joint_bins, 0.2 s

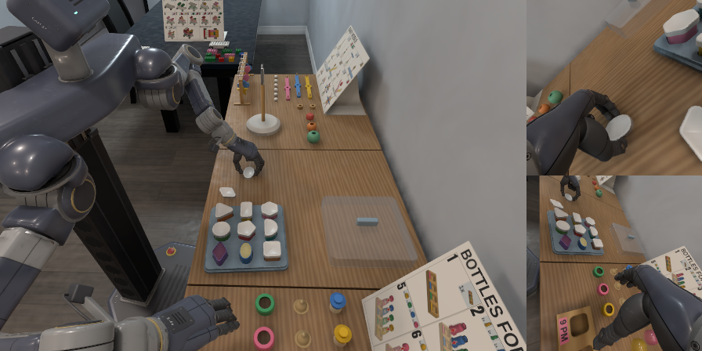R joints 84 79 -62 93 109 -94 -47, 400 -360 213, 0 0 -100, 50 86 0, 96, tips 15 -12 123, 21 106 124, 4 106 125, -13 107 122, -28 104 102. L joints 96 81 -133 138 10 -58 80, 316 271 15, 2 0 -100, -99 -16 -2, 40, tips 15 -21 124, 23 -75 125, 6 -76 125, -10 -40 66, -21 -39 59. Torso joints 480. Camera 564 -514 759, -17 71 -68, 97 22 -2

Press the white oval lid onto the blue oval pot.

128 128 128 128 128 128 128 255 128 128 128 128 128 128 128 128 128 128 128 128 128 128 128 128 128 128 128 128 128 128 104 127 127 129 129 129 128 128 132 128 128 128 128 128 128 128 128
